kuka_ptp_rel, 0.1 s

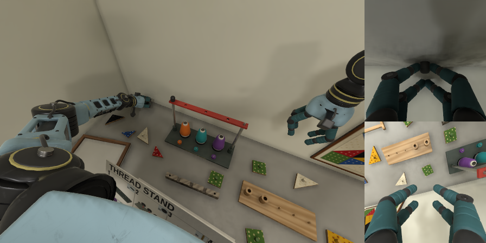R joints 90 38 -78 89 90 -103 -24, 513 -166 276, 0 0 -100, 25 97 0, 30, tips 19 -23 131, 19 23 131, -19 23 131, -19 -22 131. L joints 43 63 -71 56 -49 10 40, 605 543 28, 79 1 -61, -1 100 0, 14, tips 19 14 130, 19 -16 130, -19 -6 131, -19 5 130. Torso joints 734. Base. Head 28 50. Camera 122 38 630, 56 30 -77, 47 -88 0

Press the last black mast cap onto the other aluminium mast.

L: PTP_REL {A1 0.76, A2 0.41, A3 -1.00, A4 0.52, A5 -0.40, A6 -0.17, A7 0.96}
L: GRIP(0.0)
L: SET_thumb({thumb_x 0.0, thumb_y -2.1, thumb_z -1.0})
L: SET_index({index_x 0.0, index_y 3.0, index_z -2.0})
L: SET_middle({middle_x 0.0, middle_y 2.5, middle_z -2.0})
L: SET_ring({ring_x 0.0, ring_y -2.6, ring_z -2.0})
